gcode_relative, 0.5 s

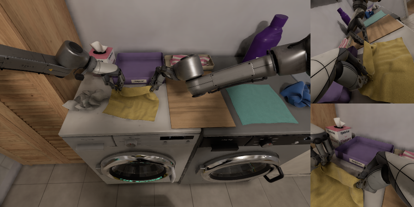R 658 13 67, -10 49 -87, 98 21 0, 0, tips 17 42 135, 26 53 135, 6 53 136, -11 51 132. L 658 181 63, 3 -10 -99, -35 93 -10, 0, tips 18 -46 132, 25 -60 135, 7 -59 135, -11 -55 131. Base. Head 0 49. Camera 135 1 552, 66 0 -76, 0 -100 0

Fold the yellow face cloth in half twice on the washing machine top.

T1 G91 G1 X24.4 Y-0.8 Z-20.4
T2 G91 G1 X23.7 Y0.3 Z-20.7
